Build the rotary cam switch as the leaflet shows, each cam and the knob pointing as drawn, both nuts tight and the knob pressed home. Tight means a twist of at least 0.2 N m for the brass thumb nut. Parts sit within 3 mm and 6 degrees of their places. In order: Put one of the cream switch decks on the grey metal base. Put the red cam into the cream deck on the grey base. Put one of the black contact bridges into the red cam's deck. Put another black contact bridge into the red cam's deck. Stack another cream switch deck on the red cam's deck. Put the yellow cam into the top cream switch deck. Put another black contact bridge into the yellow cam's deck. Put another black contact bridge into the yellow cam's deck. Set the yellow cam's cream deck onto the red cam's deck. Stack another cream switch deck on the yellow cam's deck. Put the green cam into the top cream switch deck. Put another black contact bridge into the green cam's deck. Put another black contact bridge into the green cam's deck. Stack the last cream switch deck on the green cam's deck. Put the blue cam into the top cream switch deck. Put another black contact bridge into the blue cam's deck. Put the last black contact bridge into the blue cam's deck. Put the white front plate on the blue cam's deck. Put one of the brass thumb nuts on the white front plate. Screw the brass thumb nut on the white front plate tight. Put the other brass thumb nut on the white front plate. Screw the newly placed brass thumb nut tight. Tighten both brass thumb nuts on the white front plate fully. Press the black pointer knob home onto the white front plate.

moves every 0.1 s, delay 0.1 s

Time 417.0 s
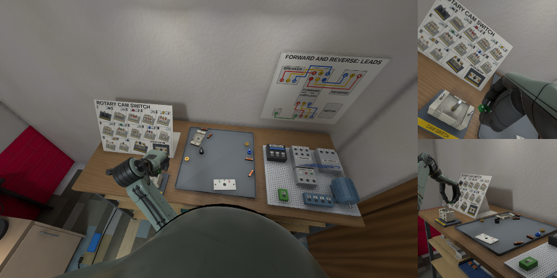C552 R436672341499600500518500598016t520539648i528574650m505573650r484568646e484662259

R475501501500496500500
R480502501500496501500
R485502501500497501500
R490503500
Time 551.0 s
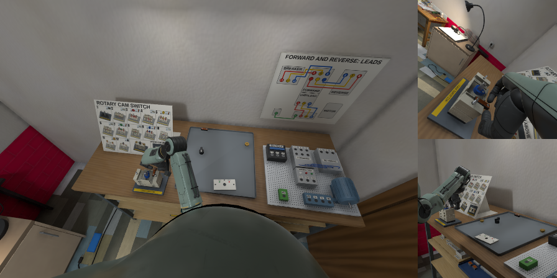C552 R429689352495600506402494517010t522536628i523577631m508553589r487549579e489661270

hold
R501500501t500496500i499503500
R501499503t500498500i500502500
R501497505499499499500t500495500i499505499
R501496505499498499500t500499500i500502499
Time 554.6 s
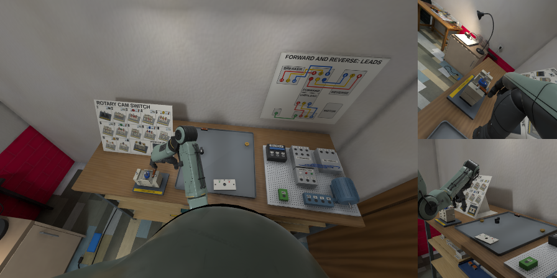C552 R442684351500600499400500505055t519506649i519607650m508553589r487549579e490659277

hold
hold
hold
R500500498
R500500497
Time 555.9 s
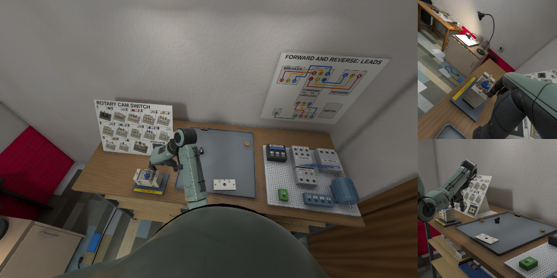C552 R441683348500600499400500505055t519506649i519607650m508553589r487549579e490659274

R499499498
R499499499
hold
hold
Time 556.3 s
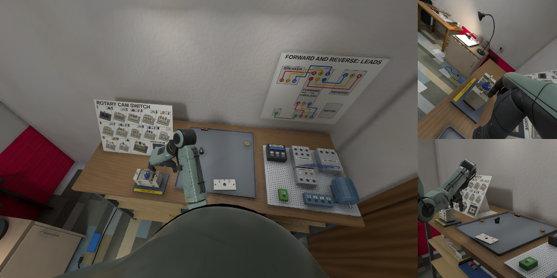C552 R441683347500600499400500505055t519506649i519607650m508553589r487549579e490660274

R501498504
R503495509
R506494512t500504500i500497500
R510495512500500499500t500501500i500499500
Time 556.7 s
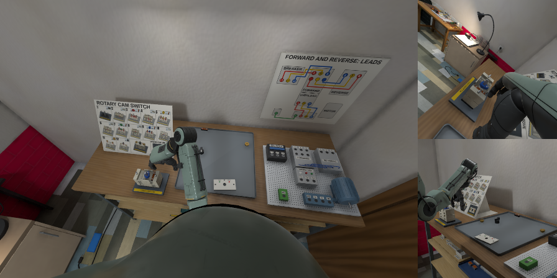C552 R442682350500600499400500505055t519506649i519607650m508553589r487549579e490659276

R517498514502501499500t500502500i500499500
R524500517504501500500t500506500i500494500m500500498r500500499
R531500520505500500500t500502500i500498500m500500501r500500501
R535501523505501499500t500504500i500497500m499500500r500499500
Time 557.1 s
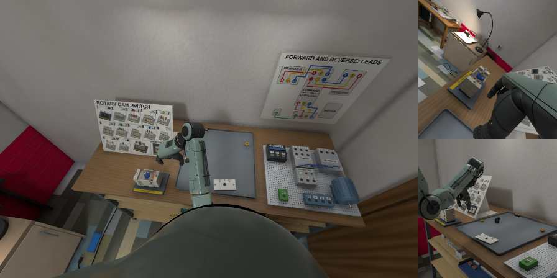C552 R453681358501600504400500505047t519511649i519601650m508553588r487549579e493658280

R535502526506501499500t501500500i500500499m500500501r500500501
R534503527507501499500t500502500i500497500
R528506530508501499500t501508500i501492500m500500498r500500498
R521509534510502498500t500501497i500498495m500500501r500499500
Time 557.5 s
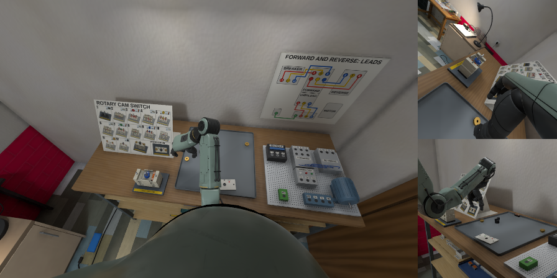C552 R466682369501599512400500507046t520512649i519600650m508553589r487549580e497656283

R516511537511502498500t500503492i500498493m500500501r500500501
R514513540512502498500t500499500i500501500m500499500r500500501
R514513541512502498500t500496501i500502499m499500500
R514513541512502499500t500499497i501498493m499500500
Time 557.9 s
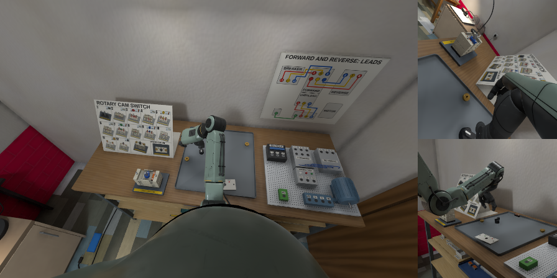C552 R473687386504596527400501510041t520515646i520597647m508552589r487548580e499654288

R514512541512502499500t499502493i500498492m500500501
R513512541513501499500t500505491i501497492
R512511541513501499500t501505491i501496492
R511511538512502498500t502505491i502496492
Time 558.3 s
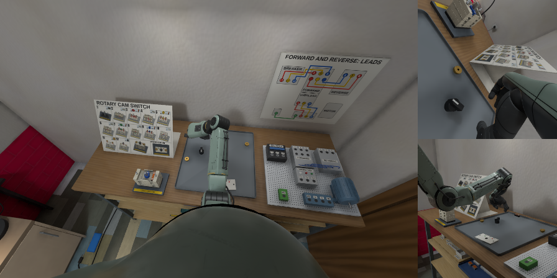C552 R480692406506590543401501512036t520518639i521594637m508552590r487548580e501651295

R510510533510502498500t502504492i501497495
R508509528509501499500t500501500i500499500m500500499
R506509522506501500500t500504500i500496499m500500497r500500498
R504508518504501500500t500501498i500500499m500501500r500500501
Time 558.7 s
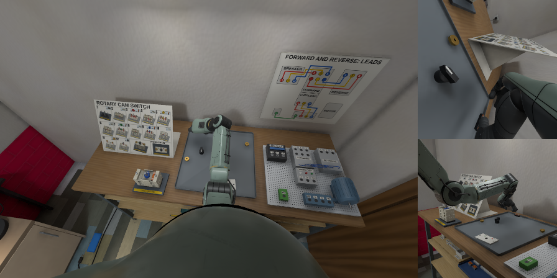C552 R484696420508583555401501514030t522522632i522590632m508552589r487548580e503647301

R503508517503501500500t500502499i500498499m500500499r500500499
R503509516503500500500t501499497i500502500m500500502r500500501
R503509516503500499500t500499499m500500501
R503510515
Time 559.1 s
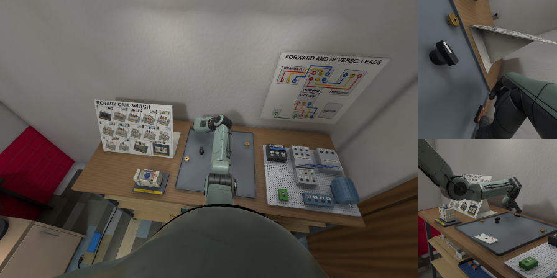C552 R486700428509581558401500515028t522524630i522589630m508552589r487548579e504642308

R502508512501500500500
R501505509502500500500
R501503504
hold
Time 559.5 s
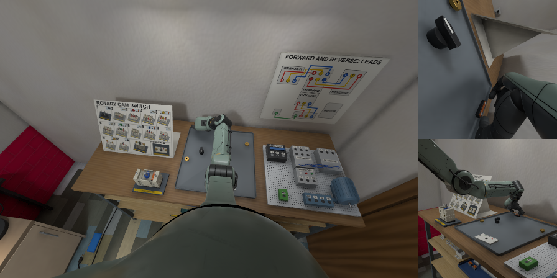C552 R487704433510580560401501515029t522523629i522589630m508553590r487548580e505637313

R500500500
hold
hold
hold
R500502500
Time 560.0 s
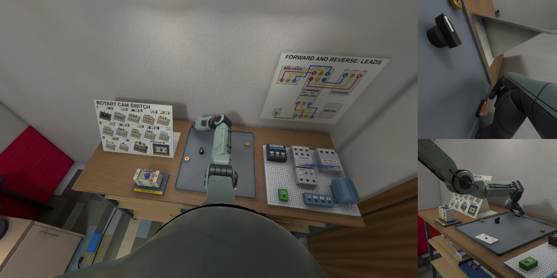C552 R487704433510579560401501515029t522523629i522589630m508553590r487548580e505637314

R500503500
R500504500
R501505500
R501505500
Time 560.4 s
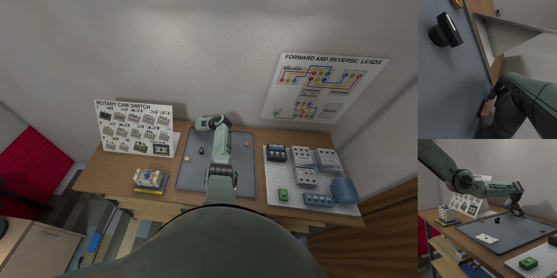C552 R487705433510579560401501515029t522523629i522589630m508553590r487548580e505636314

R500504501
R500503501
R500503500
hold
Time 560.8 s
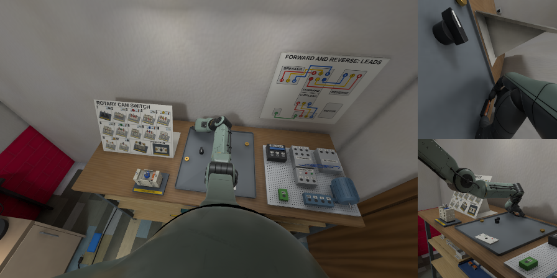C552 R487707434510579560401501515029t522523629i522589630m508553590r487548580e505635315

R500501500
Rt500501500i500498500
Rt500504500i500495500
hold
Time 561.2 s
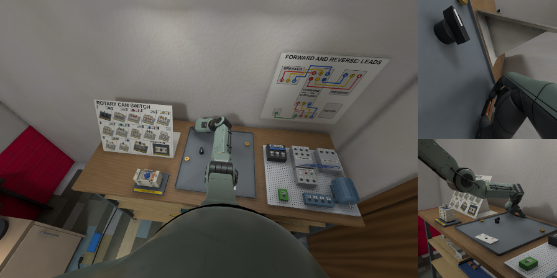C552 R487708434510579560401500515029t522523629i522589630m508553590r487548580e505635316

Rt501504500i501495500
Rt500500499i500499500
Rt500502499i500498499m500500498r500500498
Ri500498499m500499496r500500496
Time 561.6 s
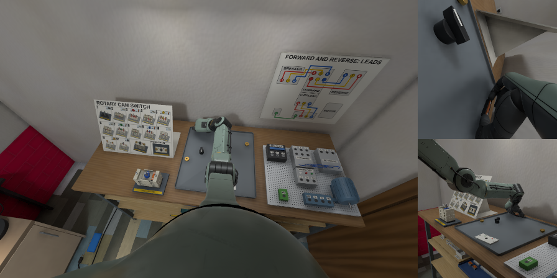C552 R487707434510579560401501515024t522526629i522585631m508553590r487548580e505635316

Rt500503499i500497499
Rt501503499m500500496r500500496
Rm500500496r500500497
Ri501497499m500500496r500501497
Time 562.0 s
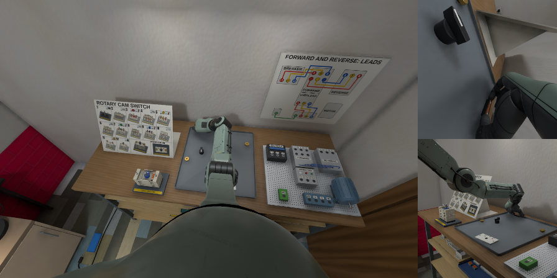C552 R487708434510579560401501515023t522527629i522585630m508552586r487548575e505635316

Rm500500497r500501498
hold
Rm500501498r500501498
hold
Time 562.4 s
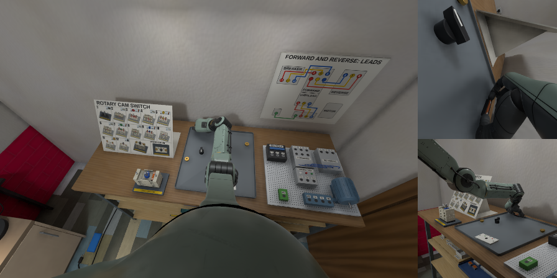C552 R487707434510579560401501515023t522527629i523585630m508553580r487550571e505635316

hold
R500500498
R500499496
R499499493
R499499491
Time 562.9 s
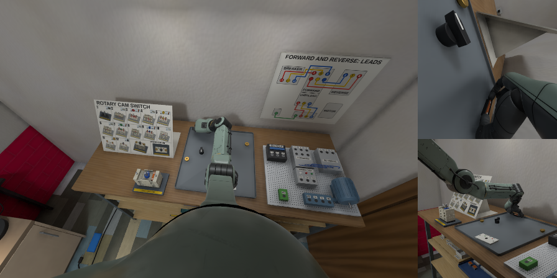C552 R487707432510580560401501515023t522527629i523585630m508553580r487550571e505636314

R499499490
R498499490
R498500489
R498500488
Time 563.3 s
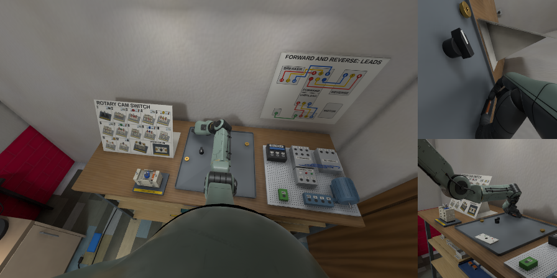C552 R487707428510579560401501515023t523527629i523585630m508553580r487550571e504641309

R499500488
R499500488
R499500490
R499501491
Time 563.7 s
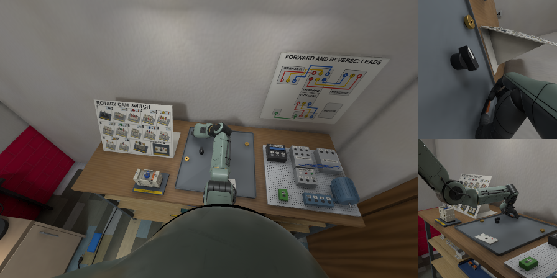C552 R486707422510579560401501515023t523527629i523585630m508553580r487550571e503647301

R499502493
R499502495
hold
hold
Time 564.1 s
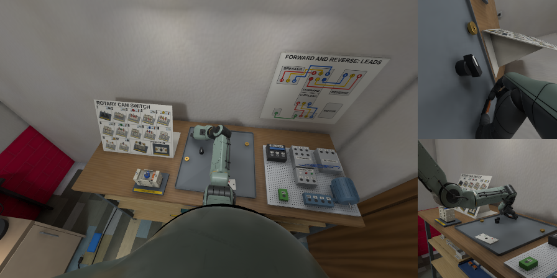C552 R486707420510579560401501515023t522527629i523585630m508553580r487550571e503648299

hold
Rt500501500i500498500
Rt501500500i500499500
Rt500499500i500501500
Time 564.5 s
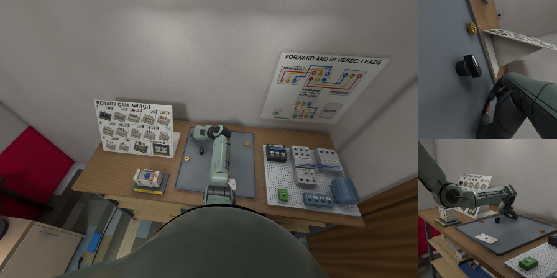C552 R486707420510579560401501515023t522527629i523585630m508553580r487550571e503648299

R500501500
Rt500498500i500501500
Rt500498500i500502500
R500500500t500497500i500503500
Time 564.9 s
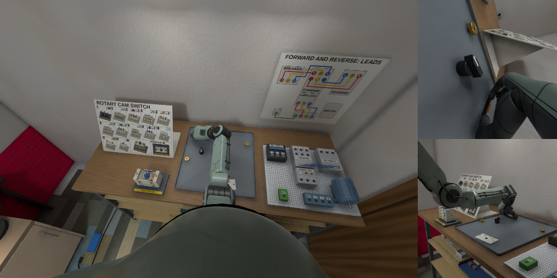C552 R486708420510580560401501515026t522525629i523587630m508553580r487550571e503648299

hold
Rt500499500m500500502r500500501
Rr500499502
R500499500i499500500m500499505r500499505
R500497500m500499506r500499506
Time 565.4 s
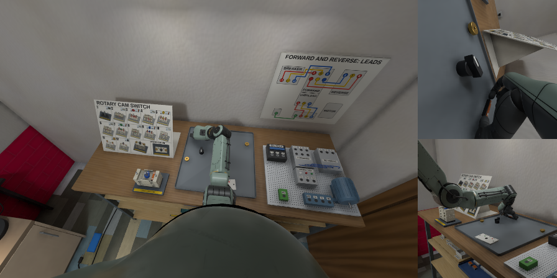C552 R486708420510580560401501515029t522523629i523589630m508553581r487550572e503648299

R501496500499503501500m500500506r500499506
R501496500498507503500
R501495500497510504500m500500502r500500502
R501494500497511504500r500500501
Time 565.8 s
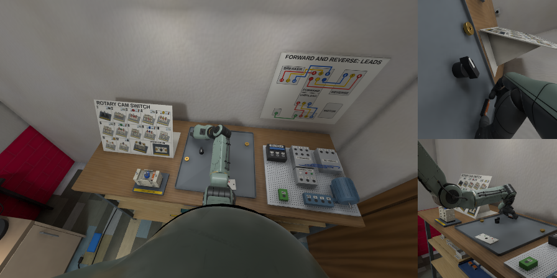C552 R486706420511581557403498522029t522523629i522589630m508553588r487548579e502649297

R501495501497512505500m500500501
R501495501497514505500
R502496500497514505500t500502500i500498500
R502497500497515506500r500500499
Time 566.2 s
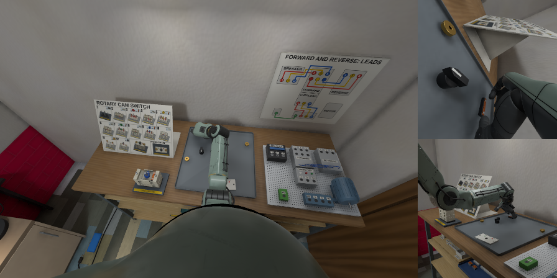C552 R487704420515584551408493539029t522523629i522589630m508552589r487548579e502650296

R502497500496516506500t500501500r500500501
R502498500496516506500t500503500i500498500
R502499500496516506500t500501500i500499500r500500501
R502500500496516506500t500503499i500497499m500500498r500500498
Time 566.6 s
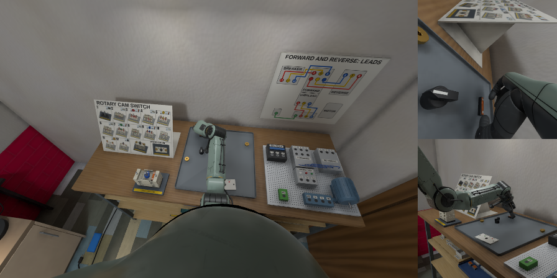C552 R488703419518589542421488560026t522525629i522587630m508552589r487548580e500652293

R502500501496517506500t500502500i500497500m500500501r500500499
R502500500496518506500t500501500i500499500m500500501
R501499500496518506500t500502500i500498500m500500499r500500499
R501500500495517507500t500501500i500499500m500500501r500500501
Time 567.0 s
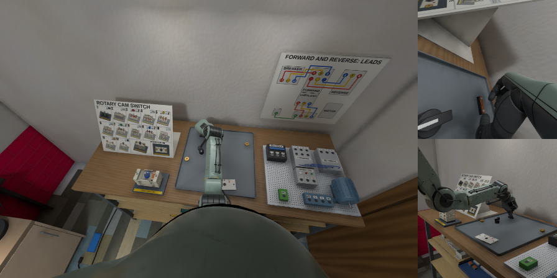C552 R489704419519593531441486579022t522527629i523584630m508552590r487548579e498652293

R502500501495517507500t500503500i500495500m500500501
R503500500496517506500t500504500m500500501
R502501500496517506500t500504500i500495500
R502501500496517506500t500503500i500496500
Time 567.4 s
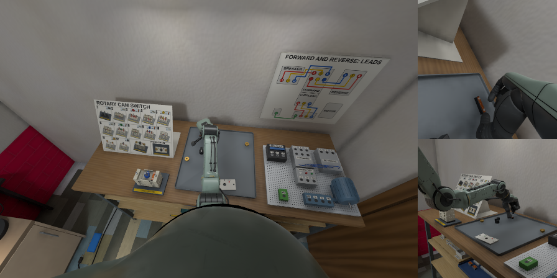C552 R490704418515597518468487594016t522531629i523580630m508552590r487548580e496651294

R502500500496516506500t500502500i500496500
R502500500496516506500t500502500
R502501500496515505500t500503500i500498500
R501501500496514505500t500503500
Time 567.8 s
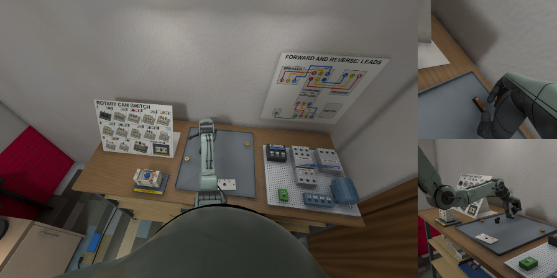C552 R491704418509599510491491599012t522534629i523576630m508552590r487548580e496650296

R501501500496514505500t500500499i500499500
R502501500497513505500t500502499i501496499m500500497r500500497
R502501500497512504500t500501500i500499500m500501500r500501500
R502501500497510504500t500501500i500499499m500500501r500501500
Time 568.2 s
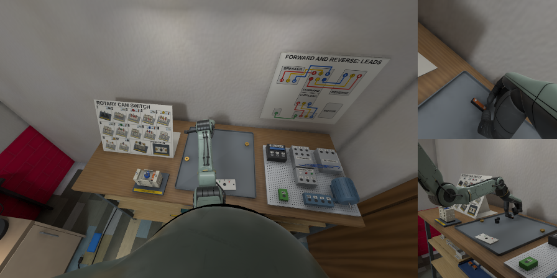C552 R492705418502600503515497599008t522536628i524574630m508552588r487548578e494648299

R501500500498507503500t500503499i500498499m500500498r500500498
R500500500499504501500t500501500i500501500m500500501r500499501
Rt500500501
Rr500500502
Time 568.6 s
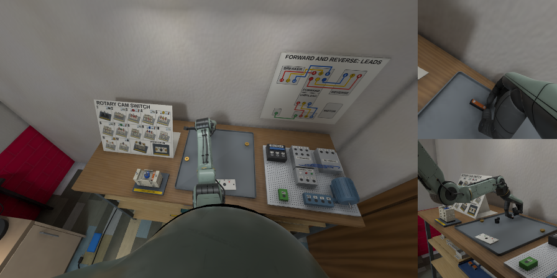C552 R492706417499600500525500597006t522538628i524574630m508552588r487548579e494647301

hold
R500501500
R500502501500499500500t500503499i500497500m500500498r500500498
R500504501t500502500i500499501m500499500r500500501
R501505501500499500500t500502500i500499500m500499500r500499500
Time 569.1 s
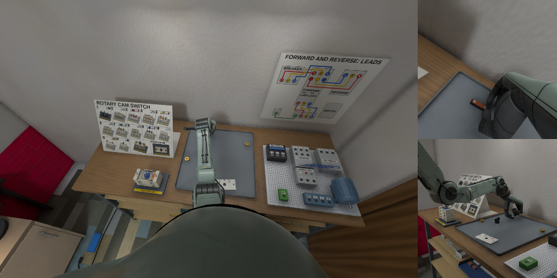C552 R492706418499600500524500597006t522539628i524574630m508553589r487548579e494647301

R501505500t500500501m500500501r500500501
R500504500
R500505500
R500504500t500500499
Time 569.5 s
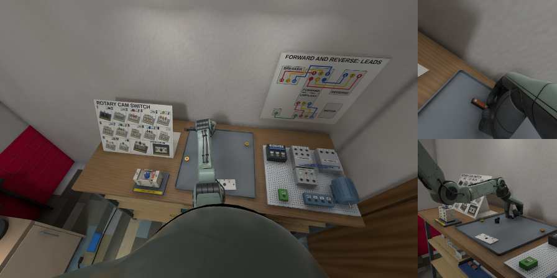C552 R492708418499600500523500597004t522540629i524574630m508552589r487548580e494647301

R500503500
R500502500
hold
hold
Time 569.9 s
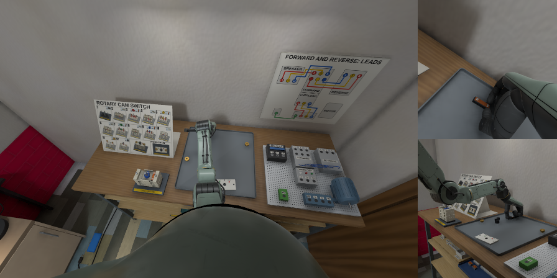C552 R492710418499600500523500597004t522540628i524574630m508552589r487548580e494647301

Rt500503500i500497500
Rt500504500i501496500
Ri501495500
Rt500503500i501495500
Rt500499500i500499500
Rt500502498i500498498m500500497r500500497
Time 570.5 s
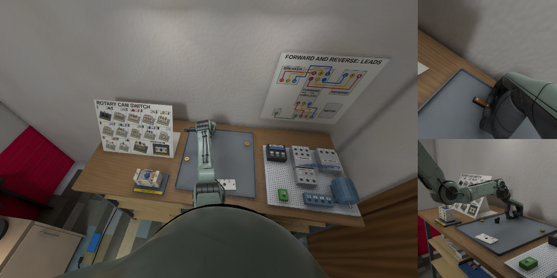C552 R492710418499600500523500597000t522543629i525570631m508552590r487548580e494647301

Rm500500496r500500496
Rt500504498i500497498
Ri500497499m500500496r500500496
R500500500m500500496
